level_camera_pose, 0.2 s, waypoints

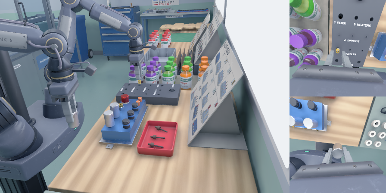R -251 353 628, 0 100 0, 0 0 -100, 33. L -60 422 1113, 0 100 0, -23 0 -97, 26. Base. Camera 475, -3 44 90, 100 7 0
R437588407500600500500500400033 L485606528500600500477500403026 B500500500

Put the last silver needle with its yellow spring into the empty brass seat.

R437588407500600500500500400000 L485611528
